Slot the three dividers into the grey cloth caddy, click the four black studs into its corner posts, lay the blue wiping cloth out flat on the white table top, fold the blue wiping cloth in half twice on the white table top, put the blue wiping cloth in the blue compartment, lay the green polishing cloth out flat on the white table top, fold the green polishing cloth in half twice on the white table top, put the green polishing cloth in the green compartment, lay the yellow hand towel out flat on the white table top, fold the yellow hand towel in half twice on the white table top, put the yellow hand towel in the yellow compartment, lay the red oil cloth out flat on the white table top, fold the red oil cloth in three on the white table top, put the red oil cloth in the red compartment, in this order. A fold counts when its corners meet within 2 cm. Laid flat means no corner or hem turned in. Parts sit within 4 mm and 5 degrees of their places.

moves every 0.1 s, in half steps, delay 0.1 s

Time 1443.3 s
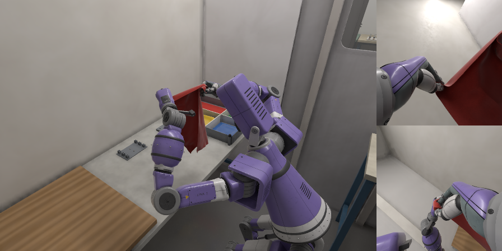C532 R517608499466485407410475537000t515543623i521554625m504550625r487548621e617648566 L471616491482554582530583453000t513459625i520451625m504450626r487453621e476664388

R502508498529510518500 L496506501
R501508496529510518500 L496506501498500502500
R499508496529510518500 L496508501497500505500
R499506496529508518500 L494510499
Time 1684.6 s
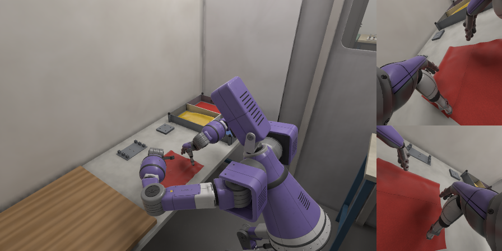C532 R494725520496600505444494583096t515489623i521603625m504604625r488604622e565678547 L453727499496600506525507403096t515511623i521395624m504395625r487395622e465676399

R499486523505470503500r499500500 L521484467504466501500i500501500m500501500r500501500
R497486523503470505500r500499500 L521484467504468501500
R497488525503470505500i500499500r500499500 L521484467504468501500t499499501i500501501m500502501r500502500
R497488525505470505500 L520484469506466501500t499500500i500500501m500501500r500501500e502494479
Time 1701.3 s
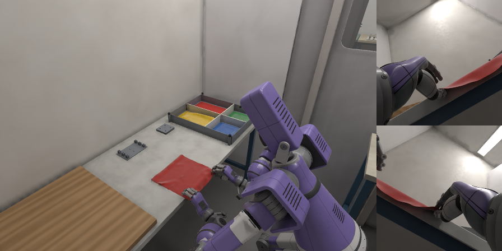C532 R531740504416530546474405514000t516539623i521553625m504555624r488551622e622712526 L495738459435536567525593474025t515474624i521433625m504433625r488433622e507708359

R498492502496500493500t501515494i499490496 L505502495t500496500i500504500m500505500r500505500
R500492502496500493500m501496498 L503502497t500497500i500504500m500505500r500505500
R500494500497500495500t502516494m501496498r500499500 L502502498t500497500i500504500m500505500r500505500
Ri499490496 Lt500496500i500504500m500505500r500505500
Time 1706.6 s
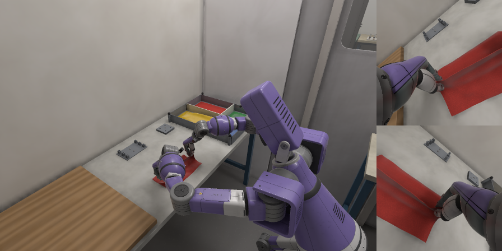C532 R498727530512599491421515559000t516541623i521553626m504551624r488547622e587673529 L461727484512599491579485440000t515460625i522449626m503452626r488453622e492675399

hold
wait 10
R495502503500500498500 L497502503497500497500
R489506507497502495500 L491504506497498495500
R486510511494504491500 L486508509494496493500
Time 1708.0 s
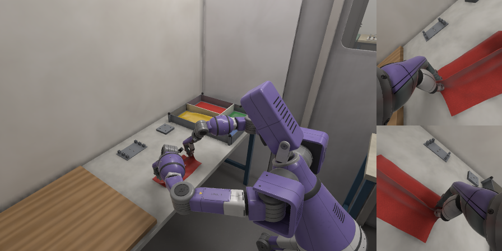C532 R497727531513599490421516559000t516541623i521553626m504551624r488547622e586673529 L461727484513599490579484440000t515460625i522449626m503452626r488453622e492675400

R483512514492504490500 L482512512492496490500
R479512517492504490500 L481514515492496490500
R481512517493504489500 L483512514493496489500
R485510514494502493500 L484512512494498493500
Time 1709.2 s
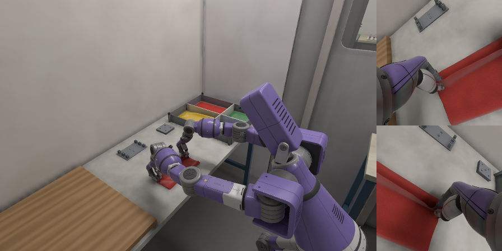C532 R489734537526594478428534561000t516541623i521553626m504551624r488547622e567676512 L453734490528594481577466446000t515459625i522449626m503452626r488453622e500677423

hold
R500502500500500500500
L500502500
hold
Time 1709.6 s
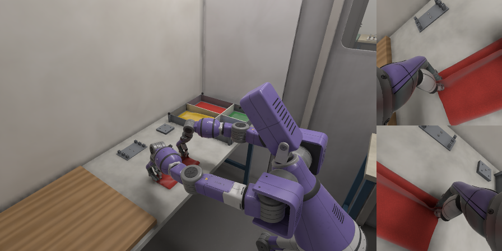C532 R489735537526594478428534560000t516541623i521553626m504551624r488547622e566676511 L453734490528594480577466447000t515459625i522449626m503452626r488453622e501676425

hold
hold
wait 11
R498498502 L498498500
R497496503t501512496i500491497m501499500r500502500 Lt501483494i498511496m501505497r500499500
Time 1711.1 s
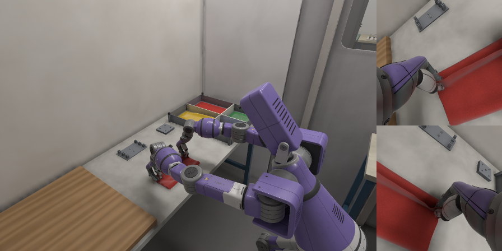C532 R489735537526594478428534560000t516541623i521553626m504551624r488547622e566676511 L453735490528594480577466447000t515459625i522449626m503452626r488453622e501677425

R497496503t500500499i500501499m501505501r500508500 L498496500t500496498i499499500m501496499r500493500
R498496502t499493501i500507500m500509501r500512500 L498496500t500507499i499492499m501490498r500488500
Rt498491501i500508499m500509500r500509500 L498498500t500508499i500492499m501488499r500490500
Ri500507500m500506501r500507500 Lt500509500i500488499m501489500r500492500
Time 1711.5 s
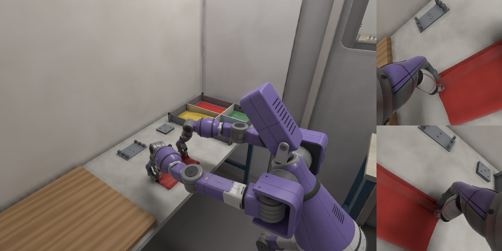C532 R488734538526594478428534560004t516538623i521557625m504557625r488556622e564675509 L453734490528594480577466447001t515462624i521446626m504446625r488444622e502676426

R500502498t500497501i500503500r500504500 Lt500504501i500494500m500495501
L500500500t500501500i500499500
Ri500499500m500499500 Lt500499500m500501500
Lm500501500
hold
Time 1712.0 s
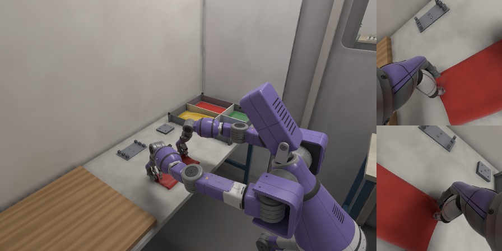C532 R488734538526594478428534560013t515533625i521561625m504561626r488561622e564675509 L452734490528594480577466447013t515467624i521439625m504439625r488439622e502676426

hold
R497500503503500503500t500499500i500501500m500501500r500501500 L497500503503500503500t500501500i500499500m500499500r500499500
R495500503506500507500t500498500i500502500m500503500r500502500 L493500504506500509500t500502500i500498500m500498500r500498500
R493500506508500510500r500502500 L491502504509500512500r500498500
R492500508512498516500t500498500i500502500 L489504507512502516500t500503500i500497500m500497500r500497500
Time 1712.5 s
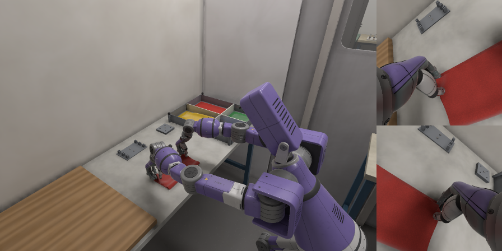C532 R488734538524595480427531561015t515532625i521561625m504562626r488562622e566675511 L452734491525595482578469446015t515468624i521438625m504438625r488438622e500677424

R490502508514498517500t500498500i500503500m500502500r500502500 L490502508512502518500
R490504508514498515500i500502500 L490500510512502518500t500502500i500497500m500497500r500498500
R489502507512498516500t500497500i500503500m500503500r500503500 L490502510512502516500t500502500r500498500
R489500507512498516500m500502500 L490502508511502514500t500503500i500497500m500498500r500497500
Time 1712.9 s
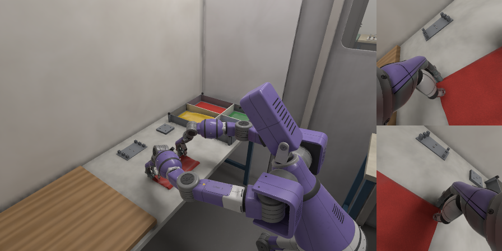C532 R485734540513599490424516562020t515530625i521564625m504564625r488565622e572677518 L449734493512599490580484443020t515471624i521435625m504435625r488435622e497679417

R491500506511498514500t500497500i500503500m500503500r500503500 L488500509511502514500m500498500
R491500506509496512500 L488500509511504514500t501503500i500498500m500498500r500498500
R489500507509496512500t500497500i500503500m500503500r500503500 L490500508511504514500t501503500i500498500m500497500r500498500e494500483
R489496507509498514500 L490498508511502512500i500498500r500498500
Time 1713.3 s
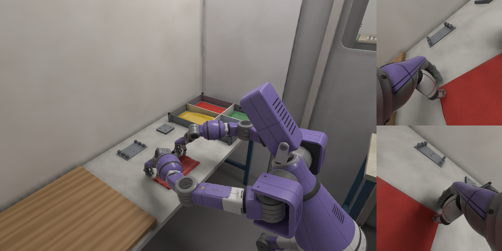C532 R482734542502600498421502561026t515527625i521567625m504567626r488568622e576679521 L446735495501600499580498440026t515474624i521432625m504433625r488432622e496681413

R491488506509498512500t500496500i500504500m500504500r500504500 L490488508509502512500t500503500i500496500m500496500r500496500
R495480505508498508500t500498500i500501500m500501500r500501500 L493480506506502509500i500497500r500497500
R505468493506494507500t500493500i500506500m500506500r500506500e521482520 L507468496505506505500t500507500i500493500m500493500r500493500
R518458478503488505500t500498500i500501500m500501500r500502500 L526458488503510503500t500503500i500498500m500498500r500498500
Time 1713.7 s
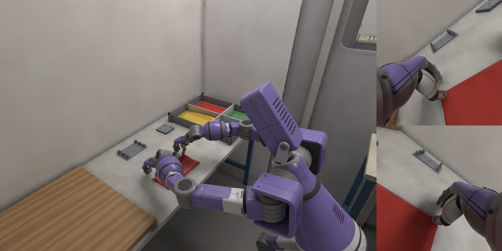C532 R480732544493600505420492560033t515523625i521571625m504571626r487571622e578678523 L444732497493600505579509439033t515477624i521429625m504429625r487428622e495680410

R528450471500486502500t500494500i500506500m500506500r500507500 L535450482503512503500t500507500i500494500m500494500r500494500
R530448469500486502500t500499500i500501500m500501500r500501500 L539450483502514502500t500502500i500498500m500498500r500498500
R537458465500488500500t500493500i500507500m500507500r500506500 L544460478500512500500t500507500i500493500m500493500r500493500e490478455
R543472464500492500500t501499500i500501500m500501500r500501500 L547472473500508500500t500502500i500498500m500499500r500498500
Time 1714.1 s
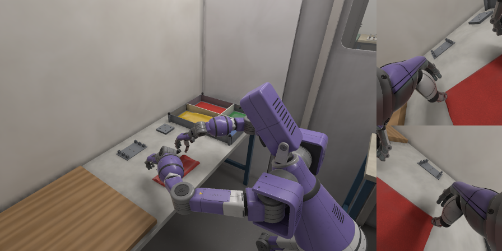C532 R485722538490599506415488552042t514518625i521576625m504576626r487577622e586674529 L450722494491599508573512433045t515483624i521423625m504423625r487423622e492677400

R547480463t501494500i500506500m500506500r500506500 L548480469t500507500i500494500m500494500r500494500
R547486463500498500500t500499500i500501500m500501500r500501500 L550484466502502500500t500502500i500499500m500499500r500498500
R545486463t500493500i500507500m500507500r500506500e536490516 L550486468t500507500i500493500m500493500r500493500
R547486463500500500500t500498500i500501500m500501500r500501500 L555488469500502500500t500502500i500498500m500498500r500498500e498492464
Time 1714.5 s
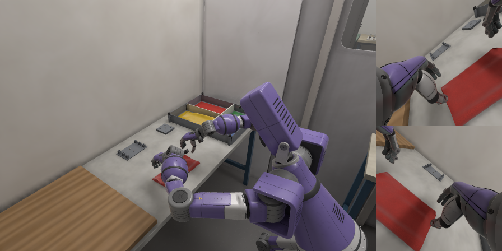C532 R495717530488599507413487548051t515514625i521580625m504580626r487581622e595672534 L461717488490599510570514430055t515488624i521418625m504418625r487417622e490675390

R549486462500500502500t500493500i500506500m500506500r500506500 L554488467500502500500t500507500i500493500m500493500r500494500
R547486463t500498500i500502500m500502500r500502500 L550488466500502500500t500502500i500499500m500498500r500499500
R540492469500498500500t500493500i500507500m500507500r500507500 L542492470500502500500t500507500i500493500m500493500r500493500
R528494479t500489500i500511500m500511500r500511500 L528494479t500510500i500490500m500490500r500490500
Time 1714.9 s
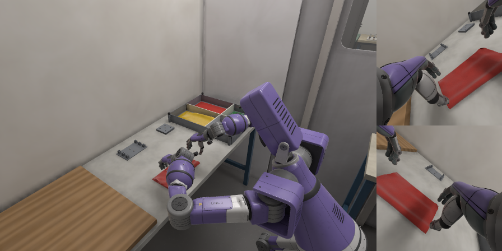C532 R505713522487599507414485548062t515508625i521585625m504585626r487585622e603670537 L473714480489599511569515429066t515494624i521413625m504412626r487412622e490674382

R514498491t500487500i500513500m500513500r500513500 L514498491t500511500i500489500m500489500r500489500
L505500497i500493500
R500500500
hold
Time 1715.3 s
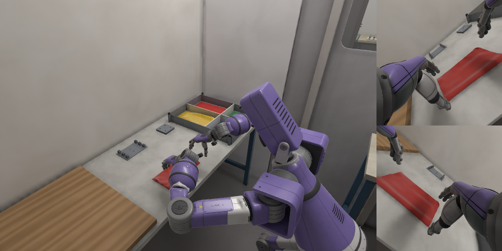C532 R509713519487599507413485547088t515496625i521598625m504598626r487598622e605670538 L477713478489599511569515429088t515505624i521401625m504402626r487401622e490674379

Rr500501500
hold
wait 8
R495504503500506502500t500501500i500497500m500498500r500498500
R487508507502516502500i500498500m500500499r500494500
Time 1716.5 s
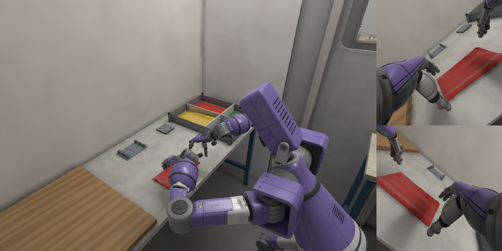C532 R509713519487599507414485548089t515495625i521599625m504599626r487600622e605670538 L477713478490599511569515429089t515505624i521401625m504401626r487401622e490673379

R479514509505524503500t500508501i500495501m500498500
R474518510507530505500t500503500i500496500m500497500r500498500e456506485
R472522512507532505500t500507499i500491500m500491500r500496500 Le500496500
R472518512507532505500t500507499i500491499m500488500r500493500
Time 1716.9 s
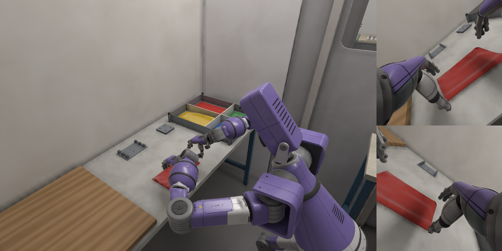C532 R504716521486598513425481563079t515500625i521593626m504596626r487595622e599671535 L477714478490599510569515429089t515505624i521401625m504401626r487401622e490674379

R470518513507534505500t500508500i500490500m500488500r500489500
R470522513507534505500t500511500i500489500m500488500r500489500
R468520513507532505500t500510500i500489500m500489500r500489500
R470520513507532505500t500509500i500494500m500494500r500489500
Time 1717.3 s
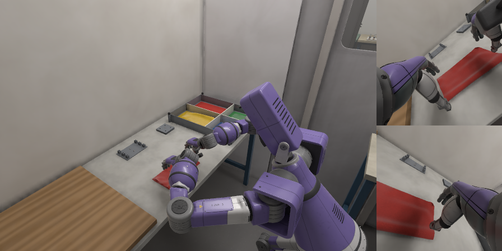C532 R498720525487597521443475578054t515511625i521580626m504580625r487582622e587674530 L476713478490599510569515429089t515505624i521401625m504401626r487401622e490673379

R470522513507534505500t500509500i500495500m500495500r500489500
R470522513507534505500t500510500i500493500m500493500r500493500
R472520514507532505500t500511500i500489500m500488500r500494500
R476520513507532505500t500502499i500498499m500498499r500496500e453510455
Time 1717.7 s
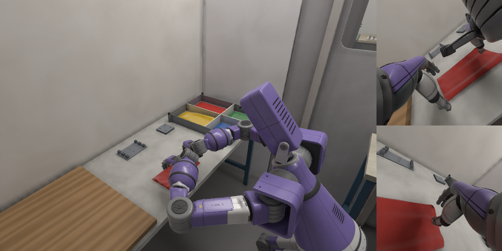C532 R491725528491595529466470589034t515522625i521571626m504572626r487570622e576678521 L476713478489599510569515429089t515505624i521401625m504401626r487401622e490673379

R478522511505530505500t501509498i500494499m500497499r500493500
R479522509505524503500t500504500i500495500m500496500
R485520505504514501500t500507500m500493500r500494500
R493518504t499502500i500496500m500496500
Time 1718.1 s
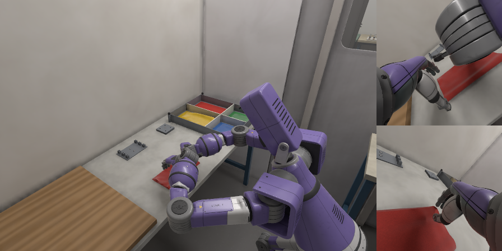C532 R487730531495594534485466593020t515530624i521564625m504565625r487563622e567681511 L476713478489599511569515429089t515505624i521401625m504401626r487401622e490673379

R497518505t500503500i500496500m500495500
R498518502500500502500t500503499i500497499m500499500
R500518500t501511497i499494498m500497499
R500516500t500499500i500501500m500501500
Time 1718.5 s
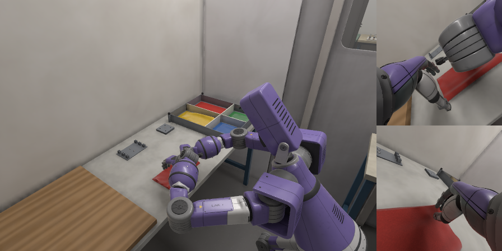C532 R486733531495594535486465593011t515534624i521559625m504561625r487561622e565684508 L477713478489599511569515429089t515505624i521401625m504401626r487401622e490673379

R500514502t500504499i500498500m500498500
R500510502t499495502i500502502m500499501
Rt500502500i500499500m500499500
Rt501509497i500495498m500497499
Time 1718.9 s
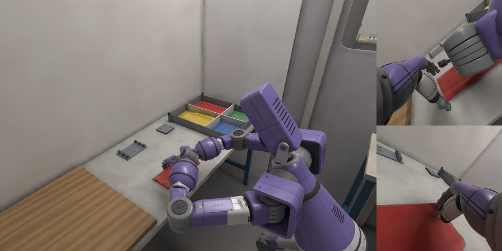C532 R486736532495594535486465593008t515536623i521558625m504559625r487561622e565685508 L476713478490599511569515429089t515505624i521401625m504401626r487401622e490673379

Rt500499501i500501500m500499500
R500500502m500500501
Rt499490502i500507501m500504500r500502500
R499500504496500499500m500504500
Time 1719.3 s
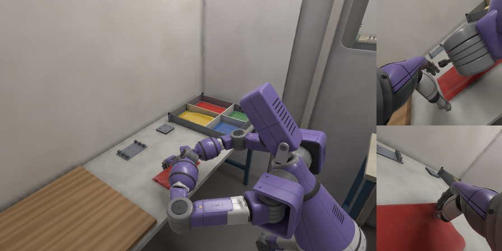C532 R486736532495594535486465593008t515536624i521559625m504559625r487561622e565685508 L476713478490599511569515429089t515505624i521401625m504401626r487401622e490673379

R498498509489500498500t500497500i500502500m500502500
R497498513483500498500t500492500i500506500m500506500r500506500
R497498515479500498500t500495500i500503500m500503500r500503500
R498498517479500497500t500491500i500508500m500508500r500508500
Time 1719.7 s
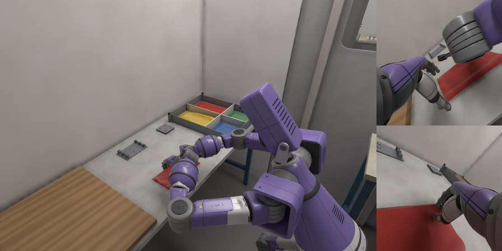C532 R486736533496597526486474596020t515529624i521564625m504564625r487565622e565685509 L476713478490599511569515429089t515505624i521401625m504401626r487401622e490673379

R497500515477500497500t500497500i500502500m500503500r500502500
R497502513475500497500t500494500i500507500m500507500r500507499
R496502511477500497500t500498500i500503500m500503500r500502499
R497502507481498496500t500494500i500507500m500507500r500507500
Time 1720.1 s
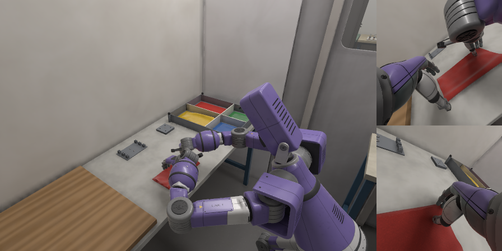C532 R485736536499600508485492599032t515523624i521570625m504571625r487571622e566683509 L476713478490599511569515429089t515505624i521401625m504401626r487401622e490673379

R499504504485498497500
R500502502492500500500
hold
hold
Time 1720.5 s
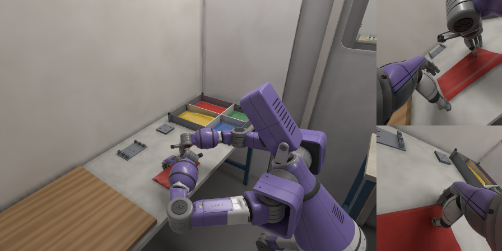C532 R485737536500600499485501599042t515519624i521576625m504576625r487576622e565682509 L476713478490599511569515429089t515505624i521401625m504401626r487401622e490673379

hold
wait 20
R500494500
R500488502
R500480502
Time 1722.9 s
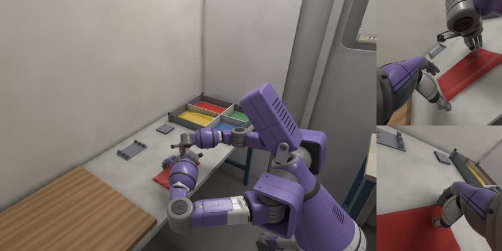C532 R485736536500600499485501599043t515518624i521576625m504576625r487576622e565682509 L476713478490599511569515429089t515505624i521401625m504401626r487401622e490673379

R500476500t500498500i500501500m500501500r500501500
R502474498500496500500e507482513
R505476495502490500500t501497500i500502500m500502500r500503500
R510480492502480502500t501497500i500503500m500503500r500503500
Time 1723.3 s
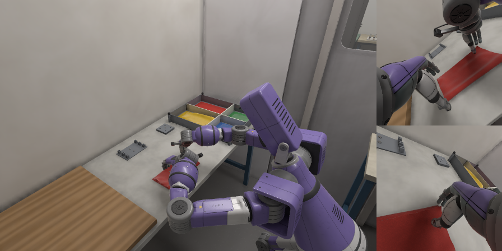C532 R486731536500600499483501598045t514517624i521577625m504577625r487577622e566679511 L476713478490599511569515429089t515505624i521401625m504401626r487401622e490673379

R514482489502470502500
R518484490504468501500t500496500i500505500m500504500r500504500
R518484490504468501500t500497500i500503500m500502500r500502500
R518484490502468502500t500494500i500505500m500505500r500505500
